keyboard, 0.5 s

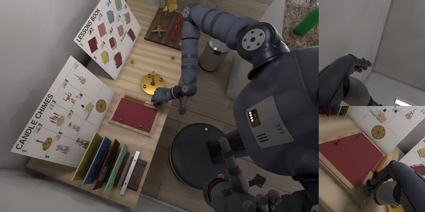R 39 868 353, -14 99 1, -99 -14 8, 0, tips 15 46 123, 24 50 125, 6 50 125, -11 42 57, -22 42 52. L 143 278 12, -30 -70 65, -11 70 70, 96, tips 15 12 123, 21 -106 124, 4 -106 125, -13 -107 122, -28 -104 102. Camera 898, 5 93 37, 100 -6 0

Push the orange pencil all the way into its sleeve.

R> thumb 0 -1 0 index 0 1 0
